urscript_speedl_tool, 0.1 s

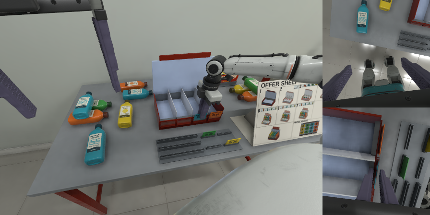R 204 463 444, 0 100 0, 18 0 -98, 16. L -151 137 179, 0 100 0, 87 0 50, 128. Base. Head -30 43. Camera 549, 0 68 73, 100 0 0

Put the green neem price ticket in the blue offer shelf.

speedl(in_tool([0.000, 0.000, -0.074, 0.00, 0.00, 0.00]), a=5) # right
rq_move(223) # right
speedl(in_tool([0.000, 0.000, 0.000, 0.00, 0.00, 0.00]), a=5) # left
rq_move(0) # left
set_base([0.000, 0.000, 0.00])
set_head([0.00, 0.00])
